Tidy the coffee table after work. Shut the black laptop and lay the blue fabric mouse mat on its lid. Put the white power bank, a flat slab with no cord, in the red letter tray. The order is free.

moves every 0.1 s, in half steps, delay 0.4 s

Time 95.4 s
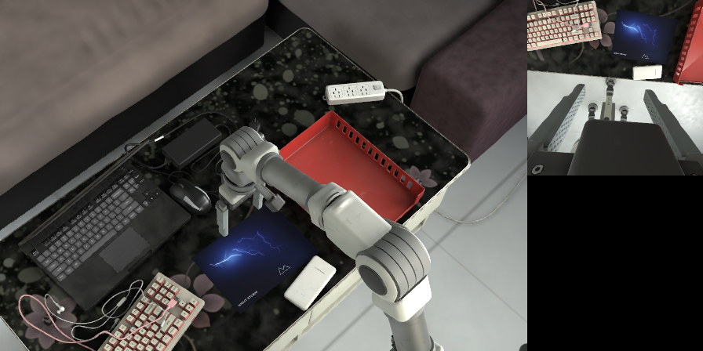C559 R495849433500600500573500568080e550765371

hold
R500506500
R500520500e500518500
R500536500e500536500
R500550500e500546500
R500552500e498544501
R500550500e498544501
R500538500e502544499
R500522500e504536498
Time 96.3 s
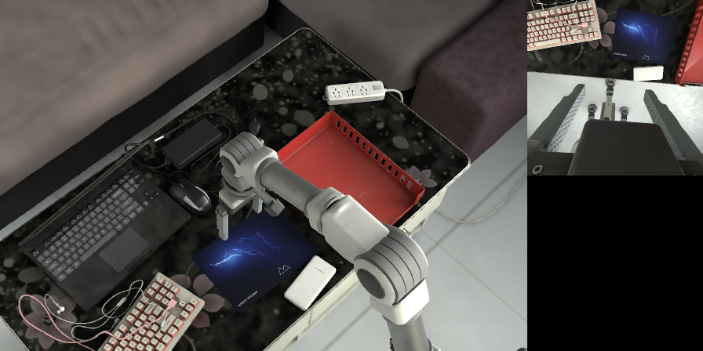C559 R495855433500600500573500568080e550769371

hold
hold
hold
hold
hold
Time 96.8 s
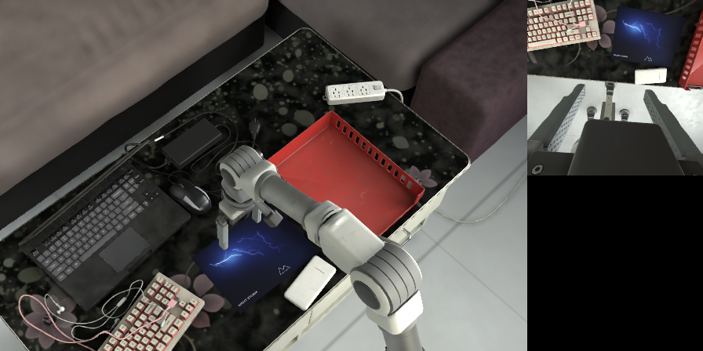C559 R495864433500600500573500568080e550780371

R510516502500508500500
R520534506500518500500
R533550509500528500500
R539560513500534500500
R543568513500538500500
R545572512500540500500
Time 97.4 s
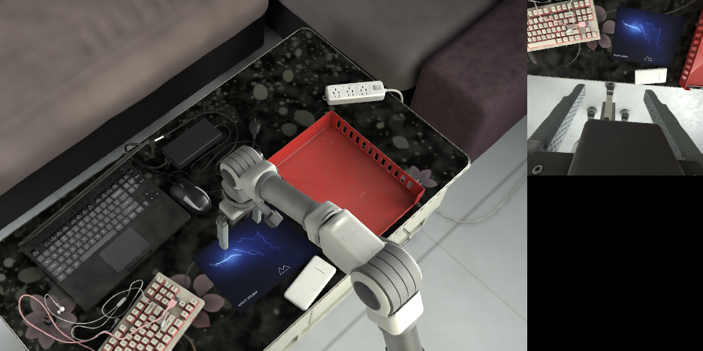C559 R495865433500600500575500567080e550780371

R545572512500540500500
R545570512500540500500
R545570512500540500500
R545570512500538500500
R543572513500538500500
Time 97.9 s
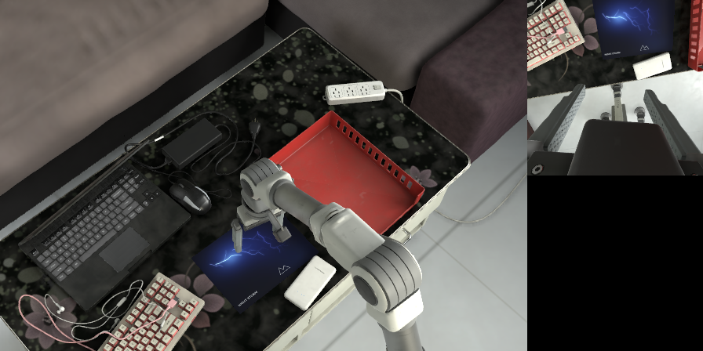C559 R505880436500600500591500542080e550781373

R545570512502540499500
R545570512502540499500
R545570512500540500500
R545572512500540500500
R543570513500538500500
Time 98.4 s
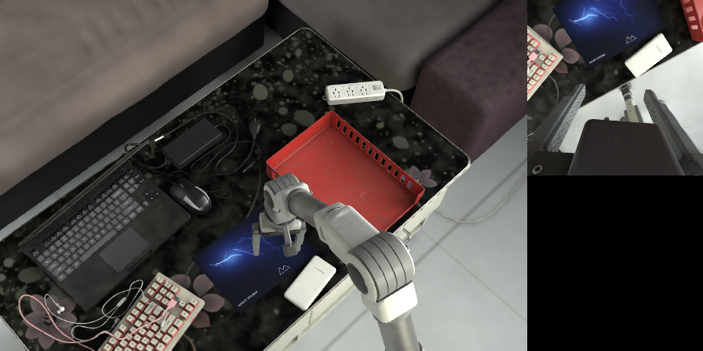C559 R518900440500600500600500505080e548785380

R543570513500538500500
R543570513500538500500
R545568512502538499500
R543566511502536499500
R535556510500532500500
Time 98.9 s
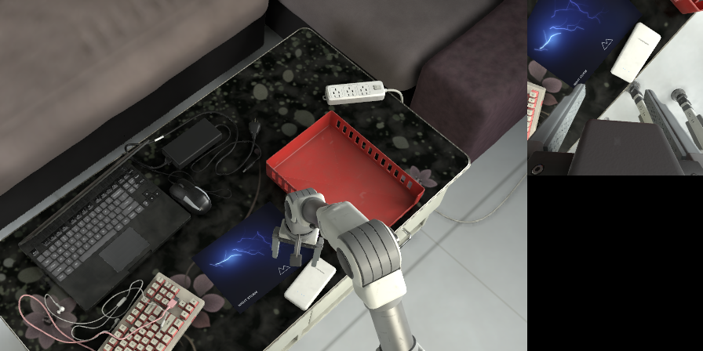C559 R528917442500600500596500473080e545790388

R526542508500524500500
R515524504500514500500
hold
hold
hold
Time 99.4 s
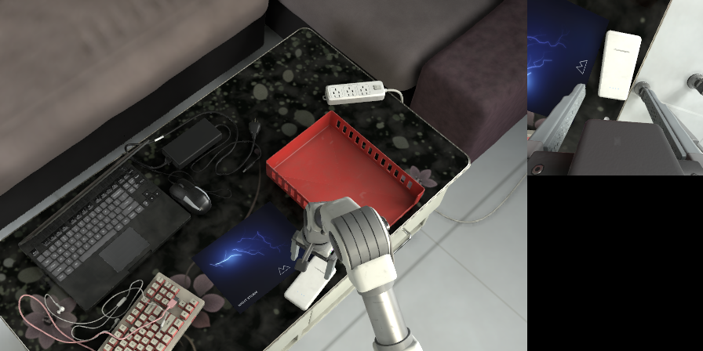C559 R539934445500600500583500444080e544799399

R497520499
R497542499501500502500
R499564498
R500572500
R497568499
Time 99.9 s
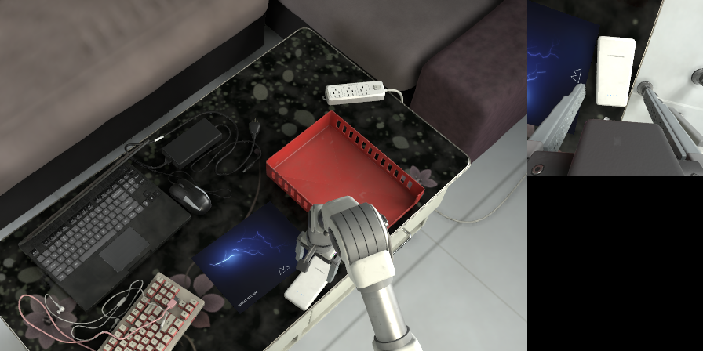C559 R540937446500600500579500439080e544801401

R500556500
R500542500
R500534500
R498518501
R500508500
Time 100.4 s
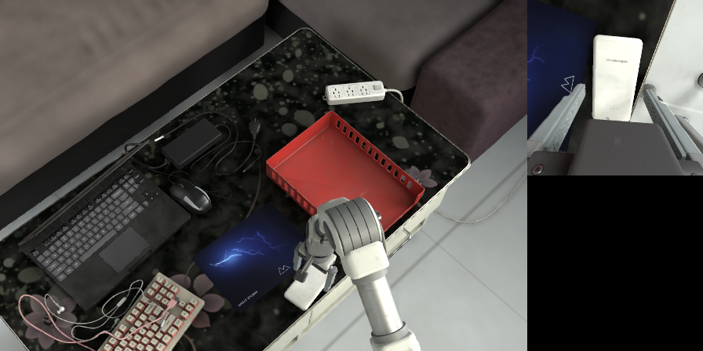C559 R540951446500600500579500439080e543810409

hold
R500500500502500499460
R500498500502500499460
R500498500500500500460
R501500502500500500490
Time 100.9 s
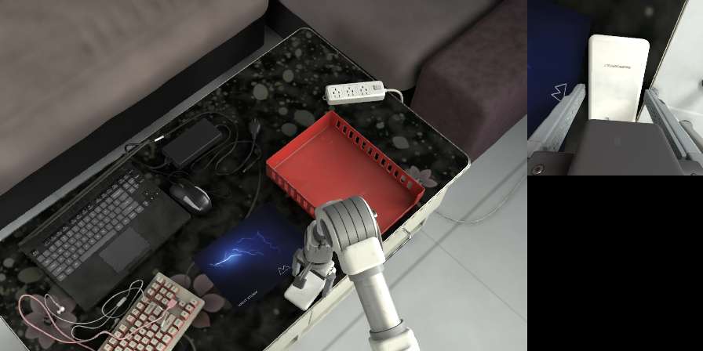C559 R540959446500600500579500439080e543816413

R500500500500500500490
R500500500500500500490
hold
hold
hold
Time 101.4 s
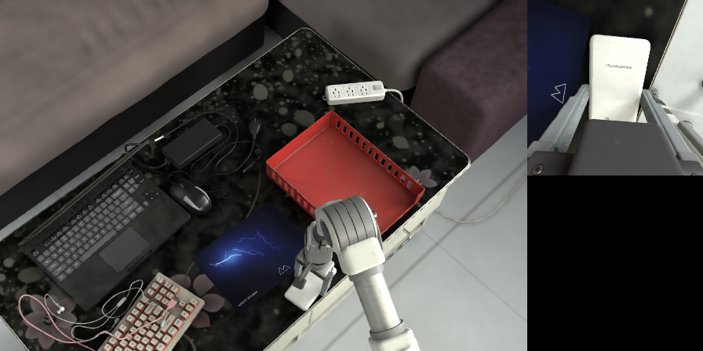C559 R540959446500600501579500439067e543816413

hold
R500474500
R500448500
R501418502
R502404504
R511398519
R521408537500502500500
R535436561500506500500
R544462581500508500500
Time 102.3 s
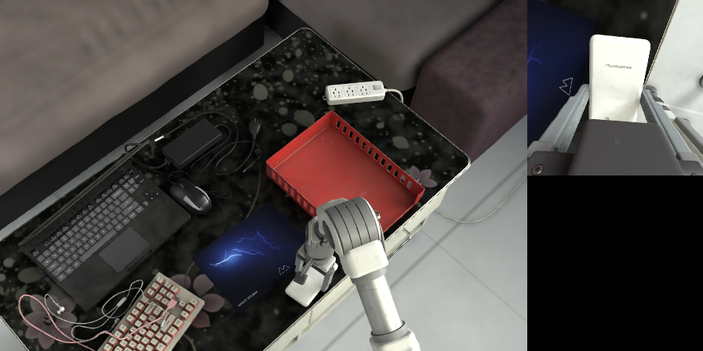C559 R540950446500600501579501439067e543809408

R551486593497508499500
R553494597500506500500
R556500598500506500500
R556500598502508499500
R553502597502508499500
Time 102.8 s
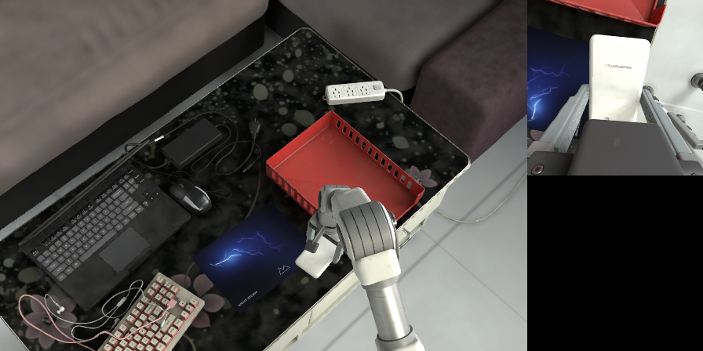C559 R547930457500600500577501436067e548801403

R553500597502508499500
R553502597500508500500
R551508593500508500500
R548530586
R540552572503504501500
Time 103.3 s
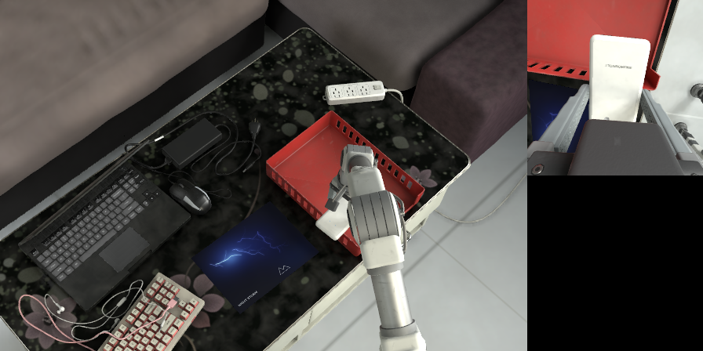C559 R560930482500600500573500431067e555813416

R523578546503504501500
R510590522
R501586506
R498568501
R498550501
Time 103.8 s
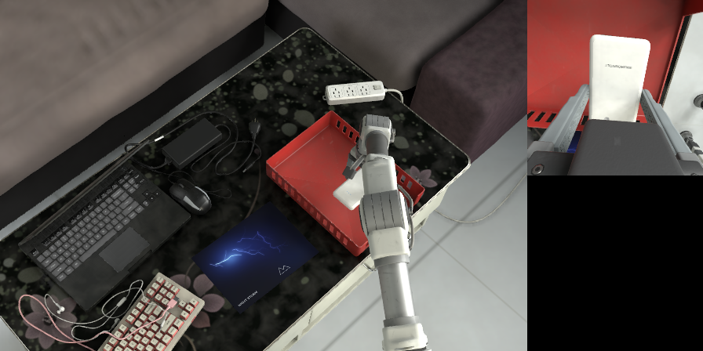C559 R573936504500600499569499427067e564835428

R500534500
R500518500
hold
hold
hold
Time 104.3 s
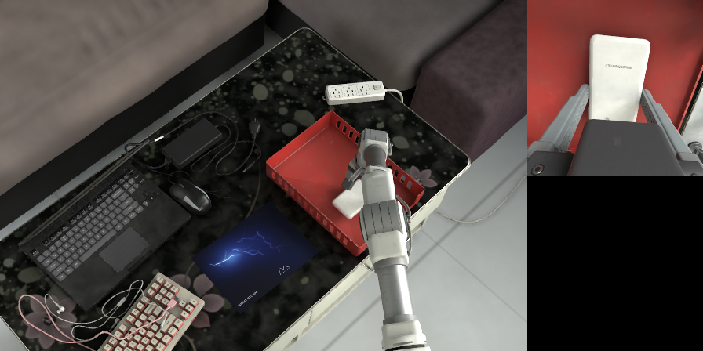C559 R574955506500600500568500427067e567851432

R500500500498500501513
hold
hold
hold
hold
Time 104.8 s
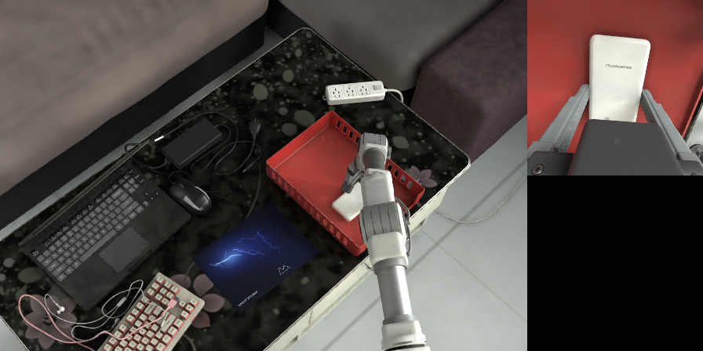C559 R574958507500600500568500427067e567853432

hold
R500474500
R500444500
R496412500
R490396498500500500495
R468392493503500503500
R445404486508498507488
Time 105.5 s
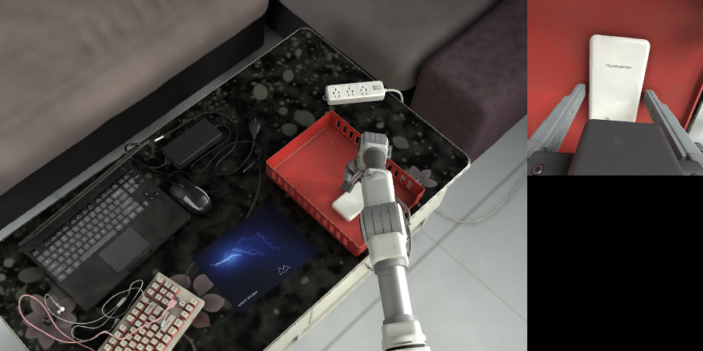C559 R574956507499600500568500427080e567852432

R417422481512498512500
R402438479513498514492
R390454476514498516500
R385460475514498516492
R387462475516500515500
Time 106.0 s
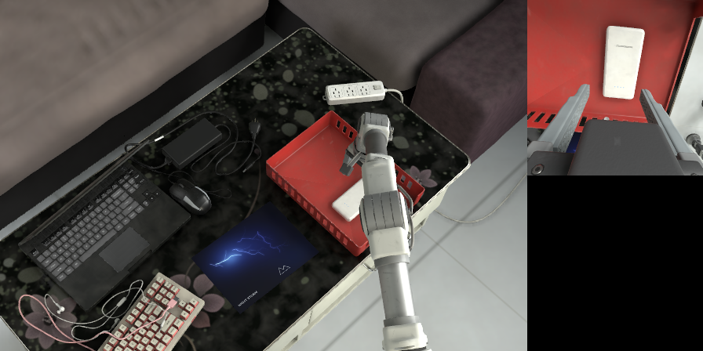C559 R566930505496600504568506427068e562827424

R387462475516498517493
R387460475516498517500
R385460475515498518492
R385460475515498518500
R387462475516498517492
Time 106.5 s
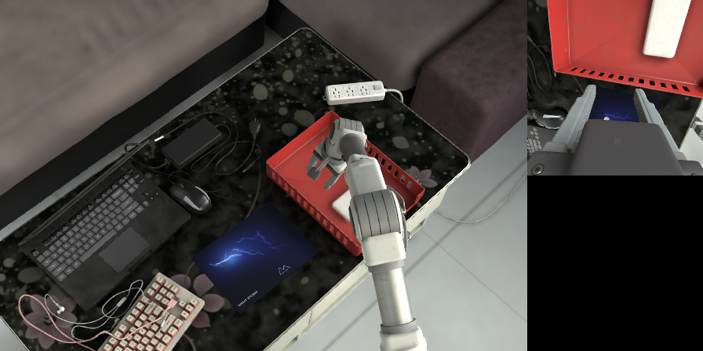C559 R541919499484598516567522430052e555814416

R385460474516498517500
R387460475514498516493
R388460476514498516500
R385460475516498517492
R386460473516498517500
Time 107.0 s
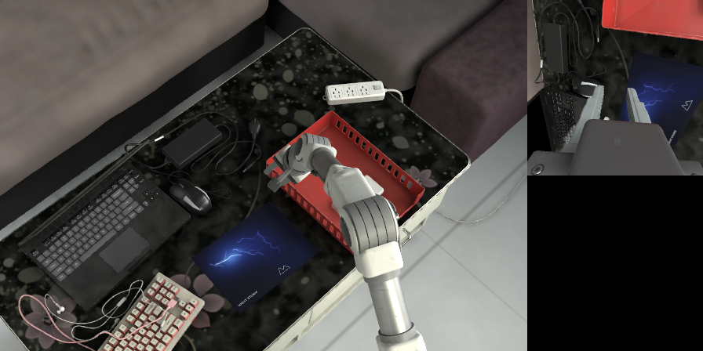C559 R512909493470591529564542435029e549804406

R387460475516498517495
R386464477516498517500
R381466480516498517500
R382472483514498516500
R382478488513498514492
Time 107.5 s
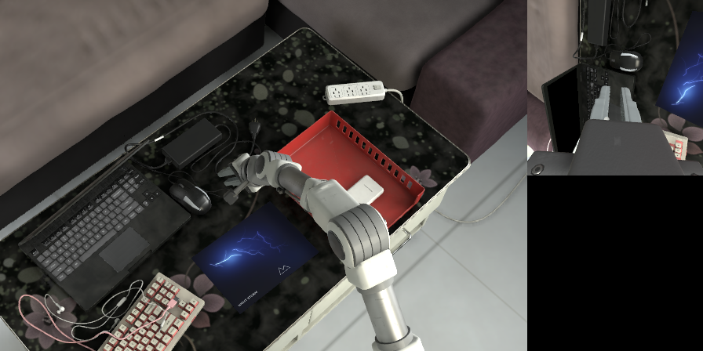C559 R480898486456580541557560444008e542799398

R379482491515500513500
R378488494515500513500
R379494500513498514500
R380500507513498514500
R383504509512500512500
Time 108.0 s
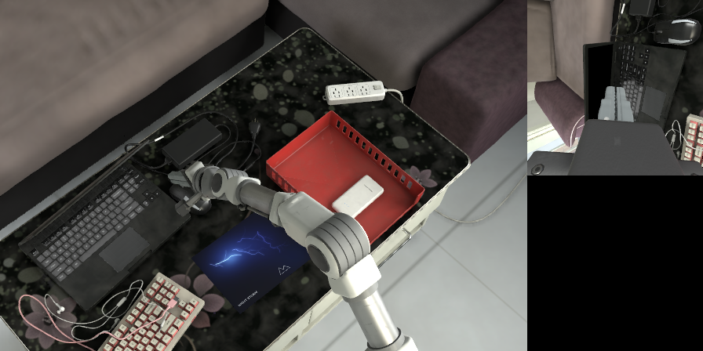C559 R453891482447569549550573453000e534802395

R385506509512500512500
R401506506509498509500
R426504505508498507500
R458500504
hold
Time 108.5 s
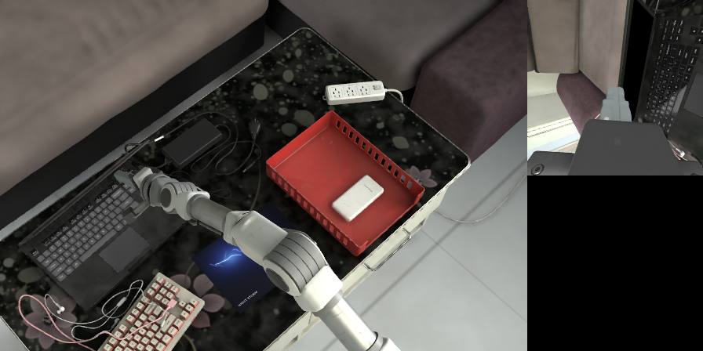C559 R419890483439556556541583462000e511821392

R499498503
hold
hold
R499520503501500502500
R498542505
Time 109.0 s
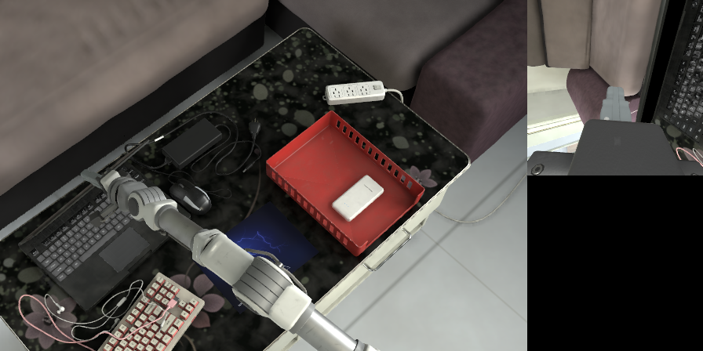C559 R406891484436551558538586466000e504832390

R504560500497502499500
R514562487494500496500
R531564472492500493500
R547578459487500486500
R551576453486500484500
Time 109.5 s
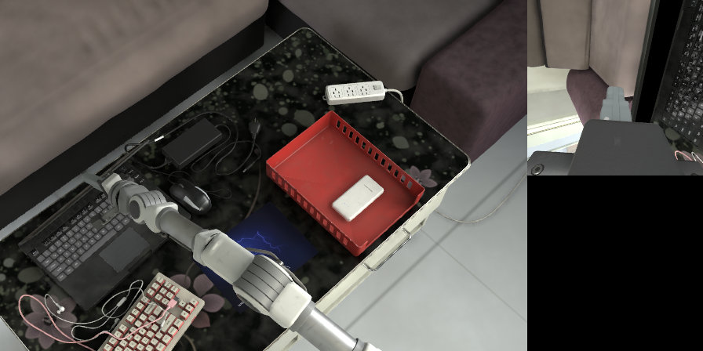C559 R406896484436550558537587466000e505834392

R549574453486500484500
R545578459486500484500
R542580461484500483500
R536586468484500483500
R530586473485500482500
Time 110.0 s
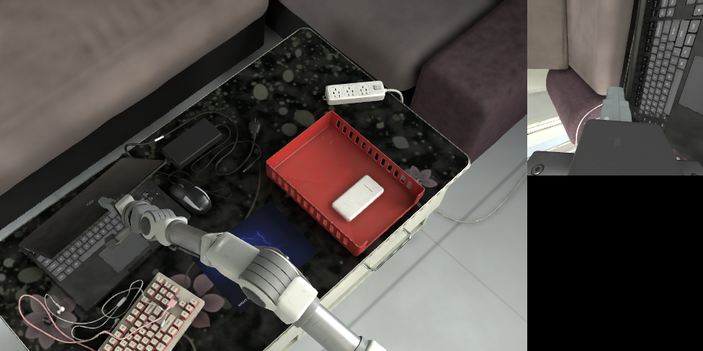C559 R416915475442562553545579458000e507830393

R523584478486500484500
R518574483487500486500
R512562488491500489500
R507548492494500492500
R503536497495500494500
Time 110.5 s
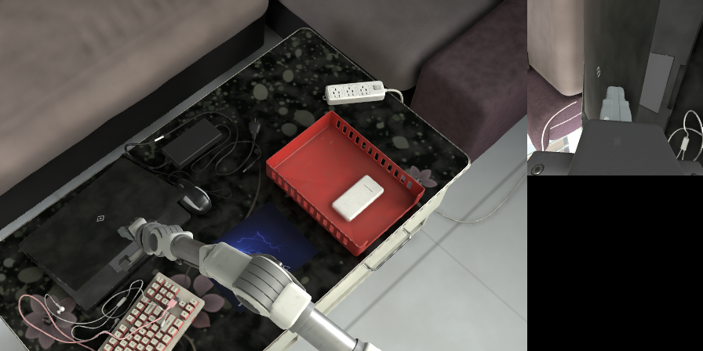C559 R424934467451575545555567450000e504833391

R502526499
R502520499497500499500
R502516499
R500512500
R500510500
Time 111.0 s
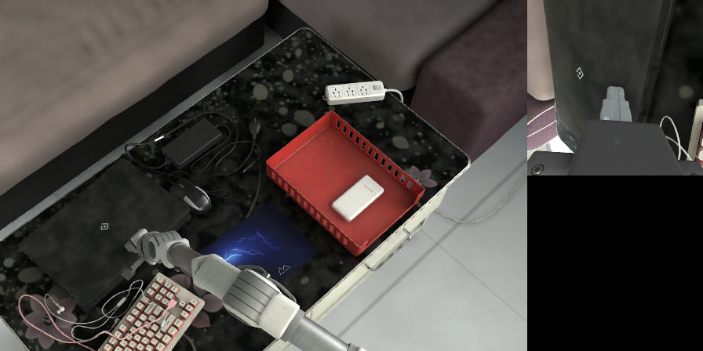C559 R427947465457581539560558445000e500843389

R500508500
R500508500
R500506500
R500506500
R500506500
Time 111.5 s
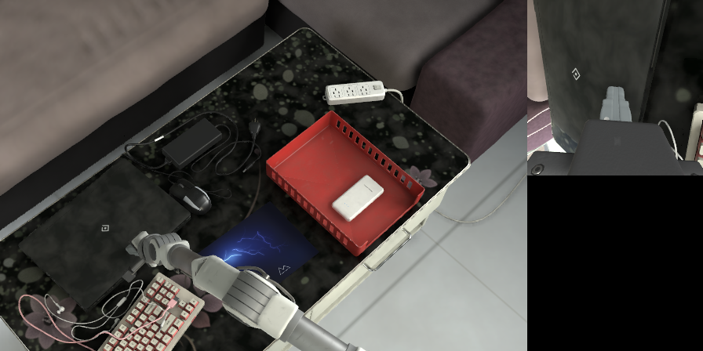C559 R427951465457582539560558445000e500846390

R500506500
hold
R500506500
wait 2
R500482500
R502456499499500498510
R514426498499500498506
R537422494496502495508
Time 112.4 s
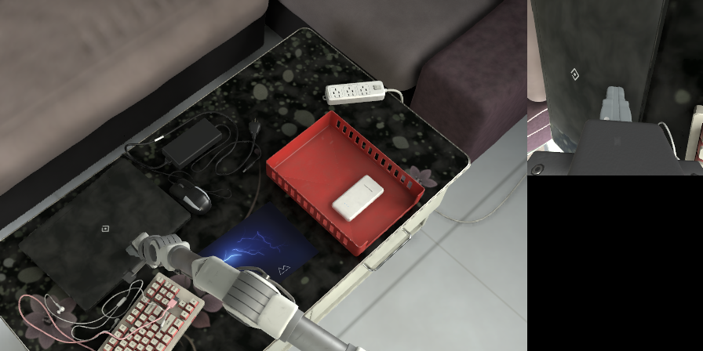C559 R427952465457581539560558445000e500847390

R568442489491504491500
R594472485488504488509
R611494482485504487500
R615502482484504485505
R614506481486504484500
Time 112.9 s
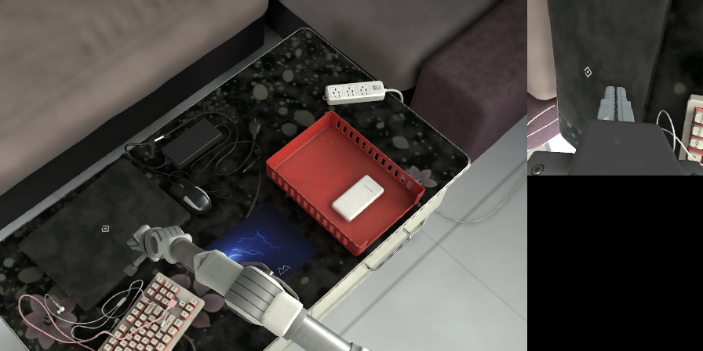C559 R430940464458583538560556444003e502836388

R615506482486504484505
R617506482484506485500
R615508482484506485505
R615508482484504485500
R614506481484504485505
